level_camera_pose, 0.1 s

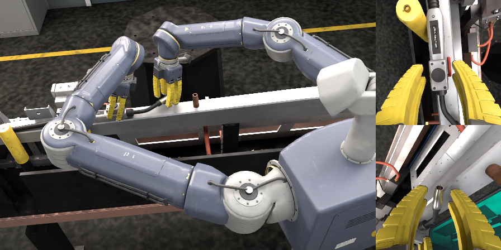R -130 924 962, -13 98 -11, 62 0 -78, 45. L -301 904 902, -34 94 -3, -7 0 100, 57. Camera 2008, -4 74 67, 100 6 0
R468731491487598489562500422045 L425726475466594497493500600057

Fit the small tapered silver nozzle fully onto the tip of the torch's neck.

R468724491485598490562502422048 L425720475466594498493500600056
